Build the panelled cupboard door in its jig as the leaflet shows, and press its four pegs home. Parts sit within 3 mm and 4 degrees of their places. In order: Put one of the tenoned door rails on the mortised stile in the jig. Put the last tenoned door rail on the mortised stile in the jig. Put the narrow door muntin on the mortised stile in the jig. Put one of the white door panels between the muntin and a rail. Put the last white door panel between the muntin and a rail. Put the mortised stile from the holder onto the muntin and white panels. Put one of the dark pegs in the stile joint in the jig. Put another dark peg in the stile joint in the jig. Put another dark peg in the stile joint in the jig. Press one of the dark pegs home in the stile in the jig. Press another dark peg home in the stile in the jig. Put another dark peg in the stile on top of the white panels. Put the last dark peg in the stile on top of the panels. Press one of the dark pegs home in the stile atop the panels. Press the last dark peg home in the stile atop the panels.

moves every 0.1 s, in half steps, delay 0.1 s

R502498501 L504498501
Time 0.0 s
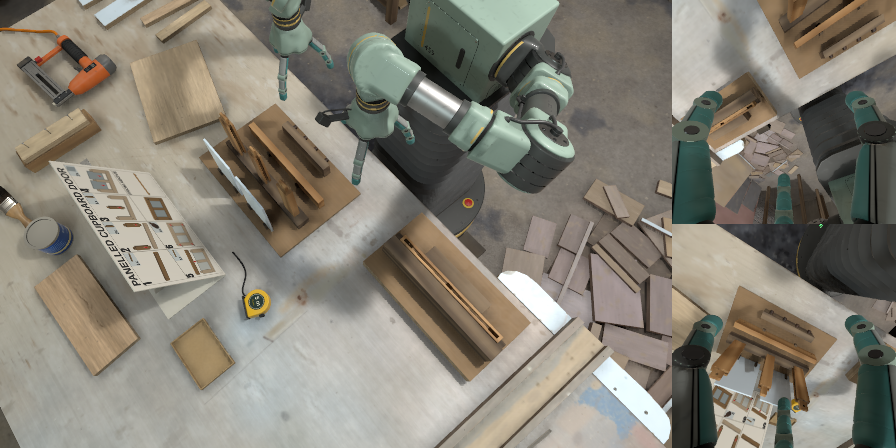C570 R465707425500600500562500422142t500418647i571541647m429541647e445671488 L507687359500600500438500578142t500582647i571459647m429459647e569645329

R502494501 L502494501
R504482501e499486497 L502484501e496488501
R504466501e499470497 L502468501e496472501
R504450501e499454497 L504450501e497454501
R504440501e501444496 L504438501e497446503
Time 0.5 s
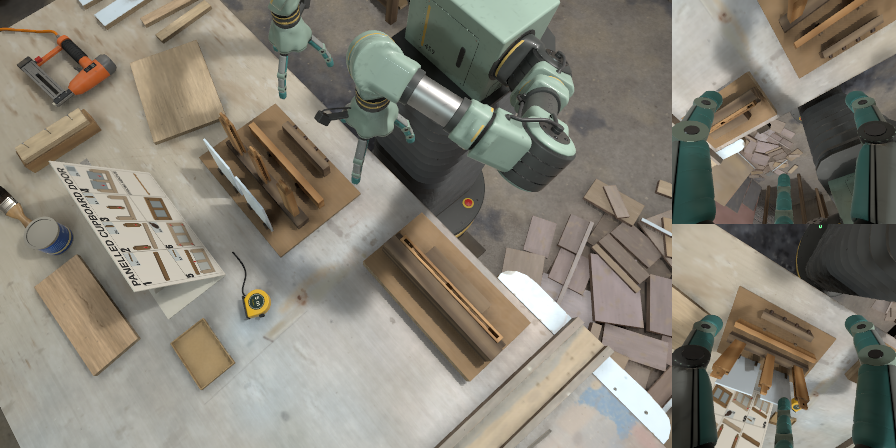C570 R465705425500600500562500422142t500418647i571541647m429541647e445669488 L507685359501600500438500578142t500582647i571459647m429459647e568643329

R504438501e501444496 L504438501e497444503
R502438501e501444496 L504440501e497446503
R502444501e499448496 L502446501e496450501
R502448501e499450497 L502448501e496452501
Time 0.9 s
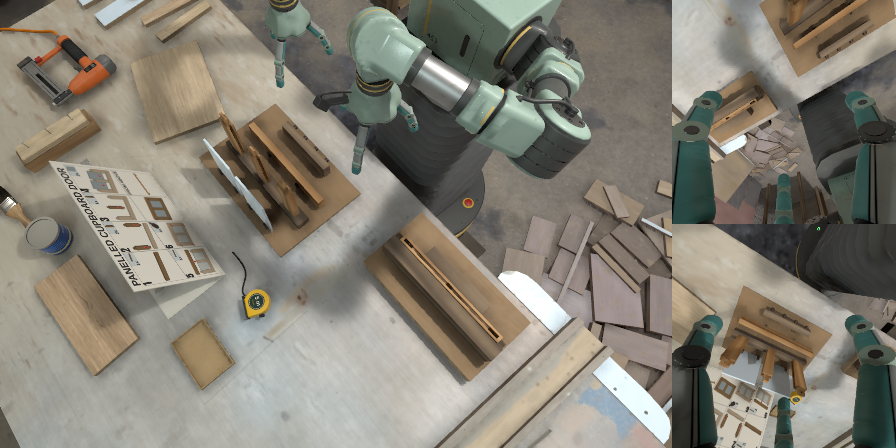C570 R465694425500600500562500422142t500418647i571541647m429541647e445658488 L507674359500600500438500578142t500582647i571459647m429459647e569632329

R502450501e499452497 L502450501e496452499
R502450501e499450497 L504448501e496452499
R504446501e499448497 L504444501e496450501
R504448501e499450497 L504448501e496452501
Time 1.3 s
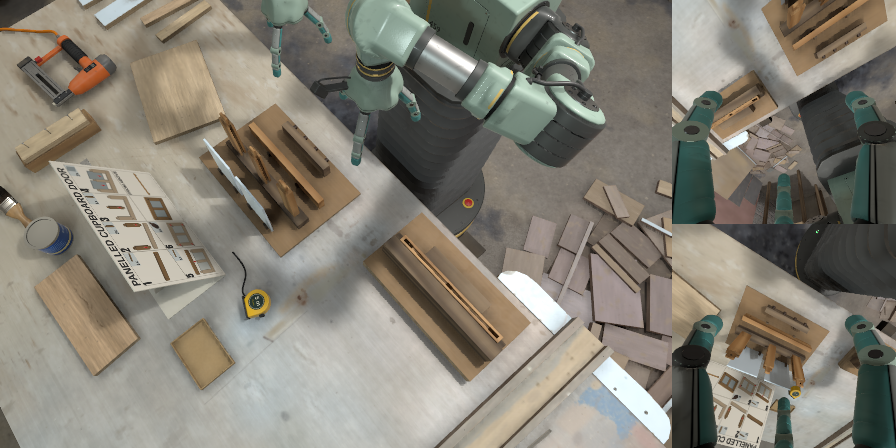C570 R465686425500600500562500422142t500418647i571541647m429541647e445649488 L507666359500600500438500578142t500582647i571459647m429459647e569623329

R504450501e499454496 L504450501e496454501
R502456501e499458497 L502458501e496458499
R502464501e497464497 L502466501e496464494
L502480501
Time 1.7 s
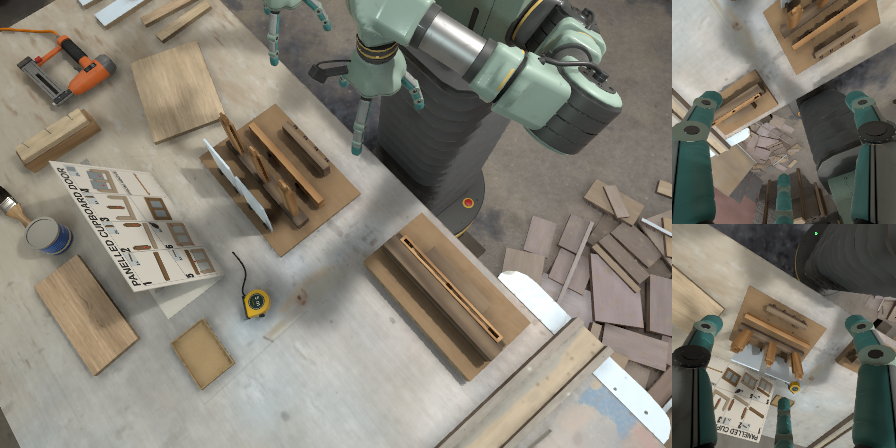C570 R465677425500600500562500422142t500418647i571541647m429541647e445640488 L507657359500600500438500578142t500582647i571459647m429459647e569614329

hold
hold
L504498501
hold
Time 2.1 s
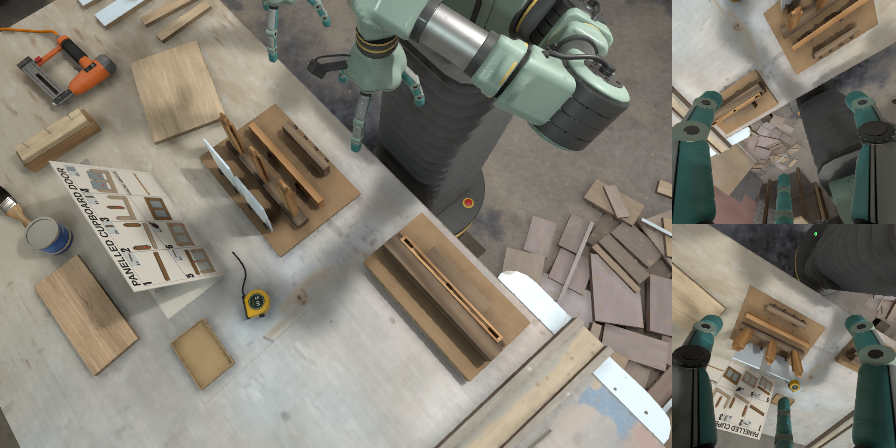C570 R465674425500600500562500422142t500418647i571541647m429541647e444638488 L507654359500600500438500579142t500582647i571459647m429459647e568612329

hold
R492506498500490500500t500503500i498499500m502499500 L493510502500490500500t500497500i497501500m503501500
R479518493500476500500t500505501i494497502m506497502 L480530504500476500500t500495502i494504503m506504503
R458540488500458500500t500503500i498499500m502499500 L456558505500458500500t500497500i498501500m502502500
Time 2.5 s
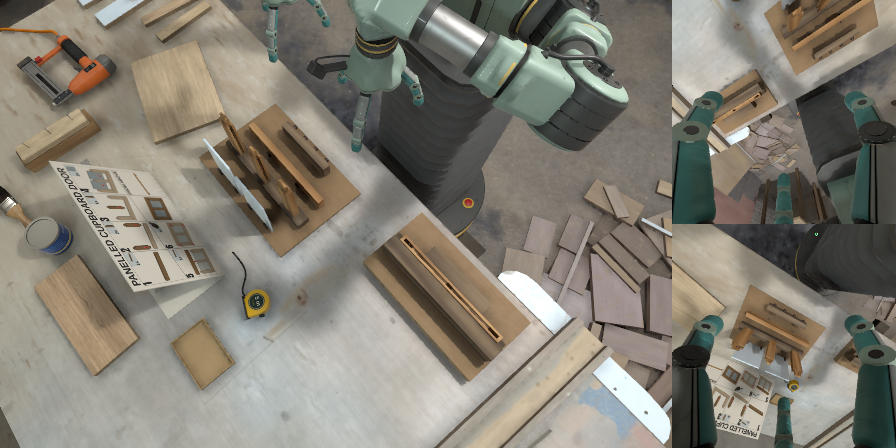C570 R464675424500600500565500424142t500420647i570540647m430540647e444638488 L506655359500600500436500576142t500580647i569460647m431460647e568612329

R442556484500444500500t500507499i494496499m506496499 L437578505500444500500t500492499i493504499m507504499
R429568479500434500500t500510499i492495499m508495499 L425590503500434500500t500491499i493504499m507504499
R423568477499430502500t500510499i491495499m509495499 L424594501499430502500t500490499i492505499m508504499
R421568477499428502500t500508500i490495500m510495500 L425596499499428502500t500492500i491505500m509505500
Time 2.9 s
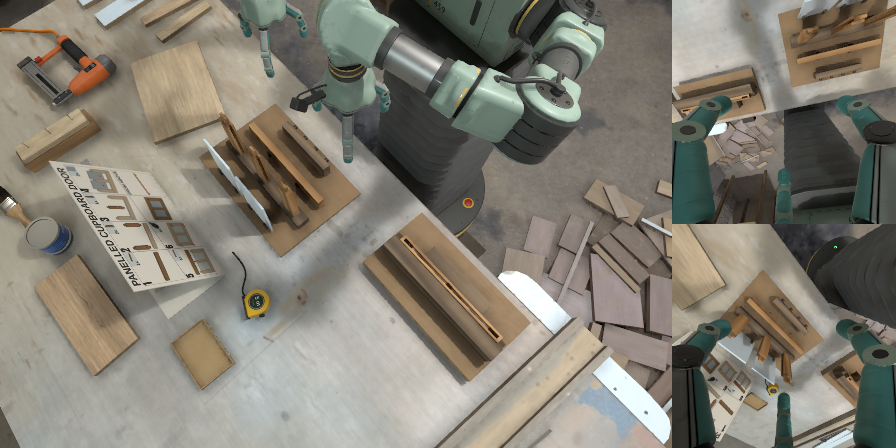C570 R453685421501600500587499450125t500430646i561535647m439535647e444641489 L495669359501600500413501550125t500571647i561465647m439465647e559620329

R423568479499426502500t500506500i490494500m510494500 L427596499499428502500t500494500i491505500m509505500
R424566482497426501500t500505500i490494500m510494500 L423596503499428502500t500495500i490506500m510506500
R425566486497426501500t500506500i490494500m510494500 L422596506499428502500t500494500i491506500m510506500
R425564486497428501500t500507500i490494500m510494500 L421598510499428502500t500493500i490506500m510506500
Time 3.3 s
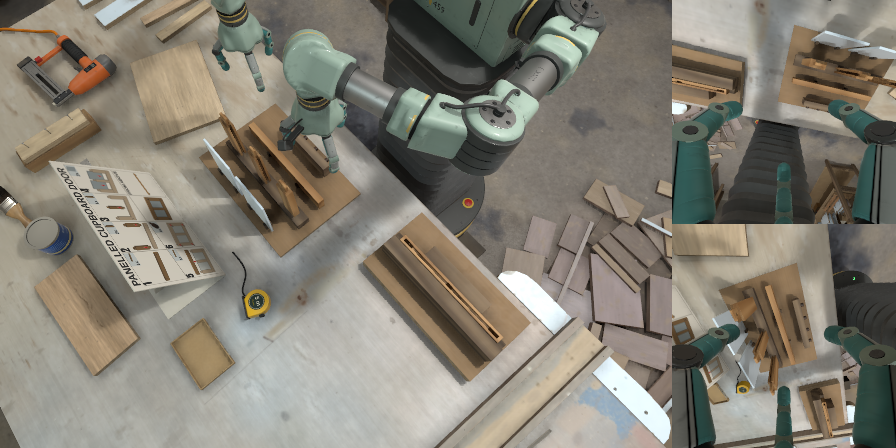C570 R438698417501600500600499494101t500438646i549528647m451528647e443646488 L481687360501600500400501507103t500562647i550471647m450471647e547633331

R423566486499426502500t500508500i490494500m510494500 L421600510499430502500t500492500i490506500m510506500
R422566481499426502500t500509500i490494500m510494500 L424600507497430501500t500492500i490506500m510506500e433584550
R425566478499428502500t500509500i494496500m506496500 L430600503497430501500t500492500i490506500m510506500e439584554
R435564479499438502500t500508500i495498500m505498500 L439596501499436502500t500492500i495503500m505503500
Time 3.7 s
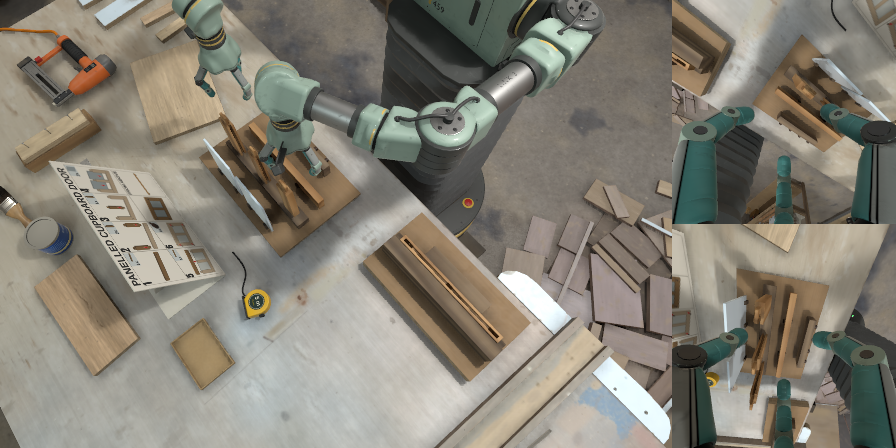C570 R424711415501600500592499538077t500448646i538522647m462522647e443650484 L466706361501600500407501464078t500553647i539478647m461478647e535647338

R449558483499448502500t500512500i495498500m505498500 L449588501499446502500t500490500i495502500m505503500
R471550491499468502500t500512500i495498500m505498500 L466572500499464502500t500488500i496502500m504502500
R489540496499484502500t500506499i491495498m509495498 L485554501t500497500i494503499m506503499
R502524501t500513497i480488493m520488493 L497528501t500489498i483510495m517510495
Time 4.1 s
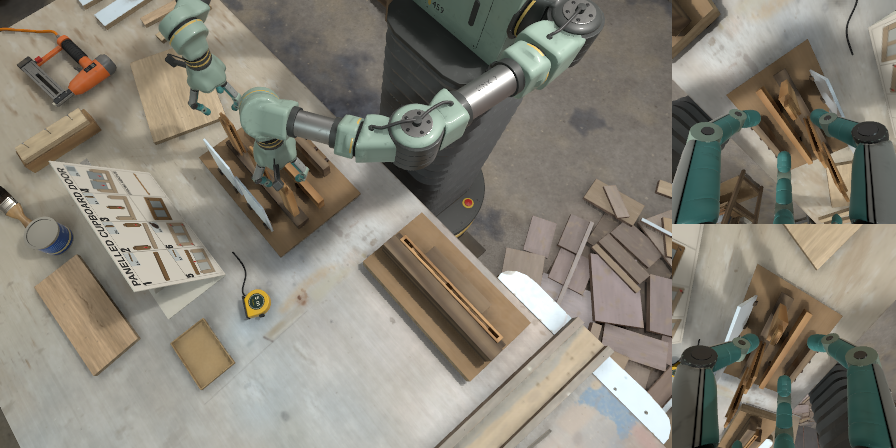C570 R414722412501600500578499563060t500461646i532519647m468519647e443655477 L457721361501600500422501437061t500540647i533481647m468481647e527659347

Rt500502500i497498499m503498499 L504510501t500498499i497502499m503501499
Rt500500501i506503502m494503502 Lt500489498i491505497m509505497
Lt500501501i508495502m492495502
hold
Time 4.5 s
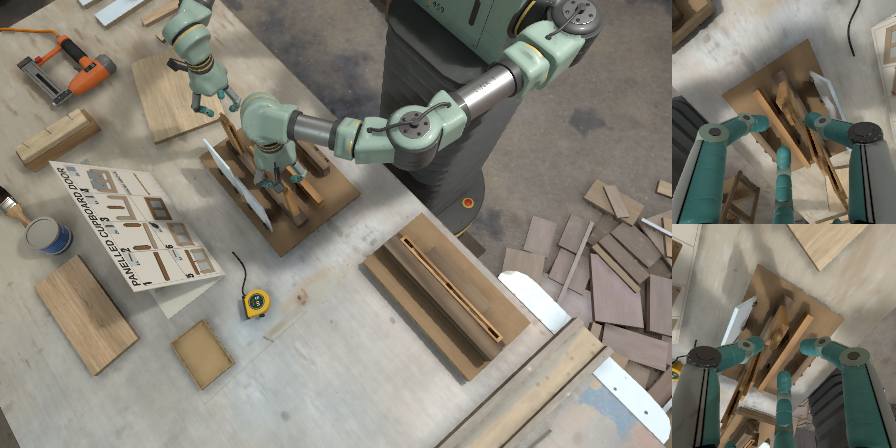C570 R415724412500600500577500564050t500465646i527516646m473516646e443657477 L456724362500600500423500437041t500533645i523487644m477487644e526662348

hold
Lm496498501
R504494499 L506496502
R506492500 L510494501
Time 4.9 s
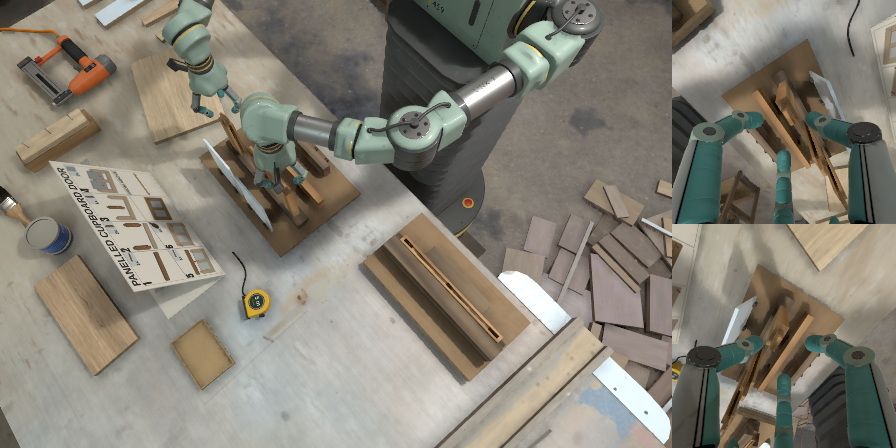C570 R414724412500600500577500564056t500464646i531518647m469518647e443657477 L456724361500600500423500437055t500536646i531482646m469482646e526662348

hold
L506494500
hold
L504496501
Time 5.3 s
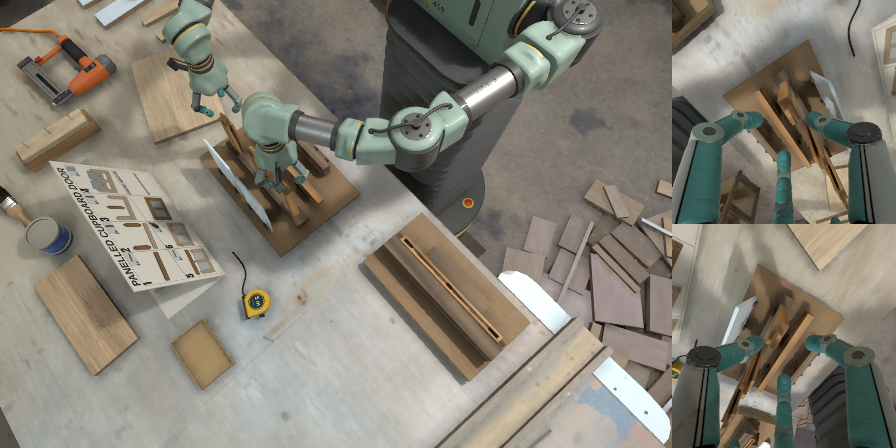C570 R415723412500600500577500564056t500464646i531518647m469518647e443657477 L457724361500600500423500437056t500536647i531482646m469482647e526662347

hold
R504504499 L506502500
R506520496 L507518498500498500500
R506542494497500501500 L507540498
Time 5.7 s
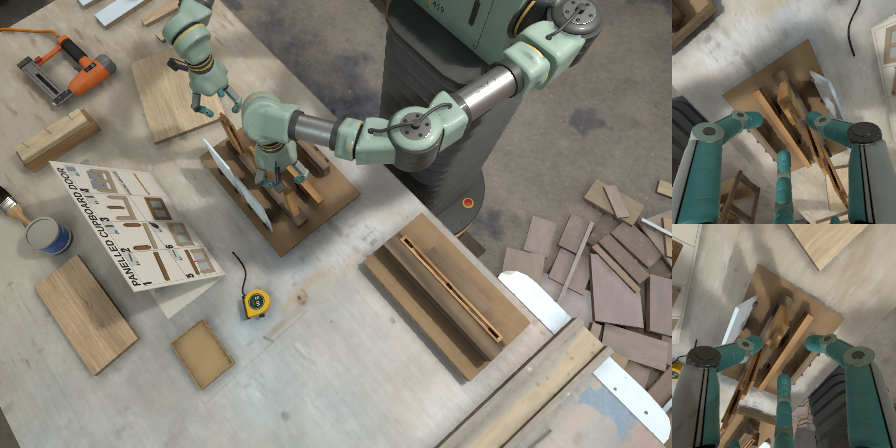C570 R415724412500600500577500564056t500464646i531518647m469518647e443657477 L457724362500600500423500437056t500536647i531482646m469482647e526662347

R506560494 L504560499502498501500
R505570497 L504572501
R503576499 L501578503
R503574499 L501576503
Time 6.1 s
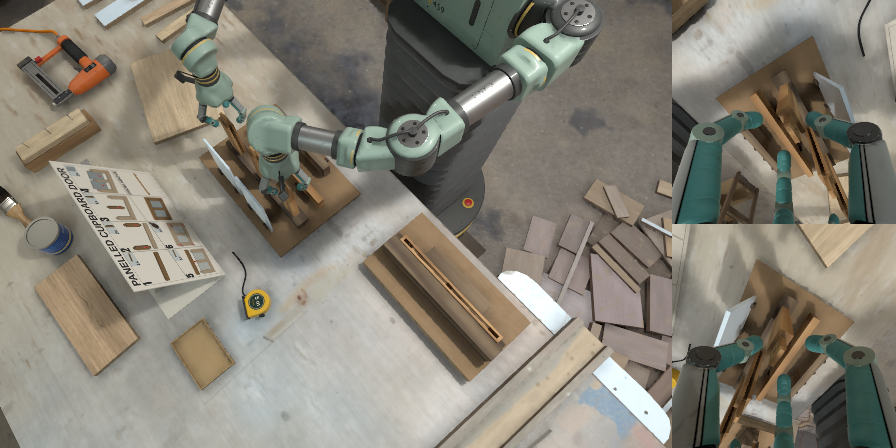C570 R415735411500600499577500564056t500464646i531518647m469518647e443663476 L457735361500600501423501436056t500536647i531482646m469482647e527668348

R504568499 L503566503
R506552500 L506550502
R508530501 L508528502
hold
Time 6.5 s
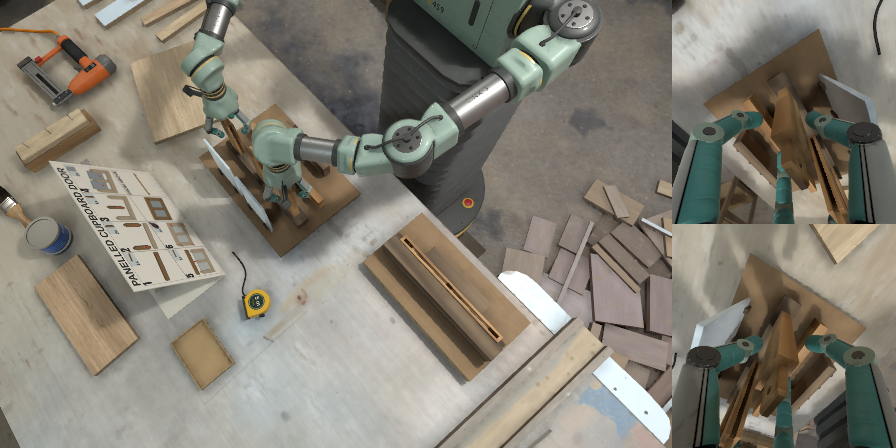C570 R415747411500600499577500564056t500464646i531518647m469518647e444671475 L457747362500600501423501436056t500536647i531482646m469482647e526676351

hold
L504496499
Rt500501500i498499500m502499500 Lt500499500i499501500m502501500
Rt500505500i495497500m505497500 Lt500495500i496502500m504503500
hold
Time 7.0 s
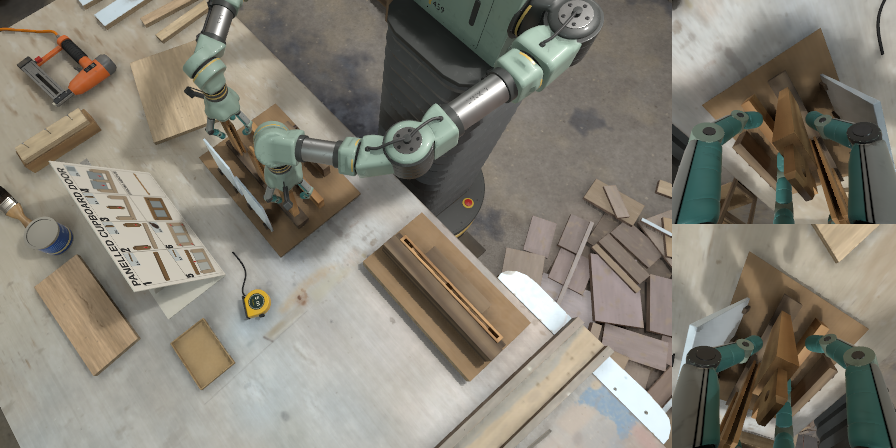C570 R415748411500600499577501564056t500464646i531518647m469518647e444672475 L457748362500600501423500436056t500536647i531482646m469482647e526677351

Rt500504500i495497500m505497500 Lt500495500i496502500m504502500
Rt500504500i495497500m505497500 Lt500495500i496502500m505502500
Rt500504500i495497500m505497500 Lt500495500i496502500m505502500
Rt500504500i495497500m505497500 Lt500495500i496502500m504503500
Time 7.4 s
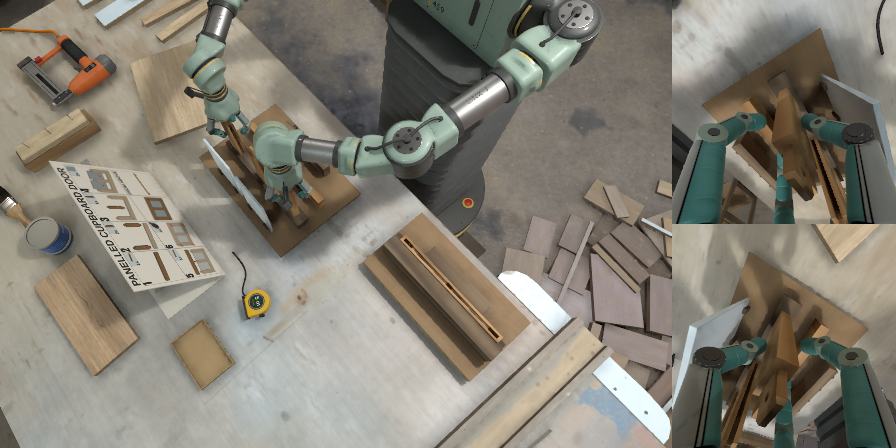C570 R415748411500600499577501564043t500470646i525514647m475514647e444672475 L457748362500600501423500436044t500530646i526484646m474485647e526677351

Rt500504500i495497500m505497500 Lt500495500i497502500m504503500
Rt500504500i495497500m505497500 Lt500495500i497503500m504503500
Rt500504500i495497500m505497500 Lt500495500i497502500m505502500
Rt500504500i495497500m505497500 Lt500495500i496502500m505502500
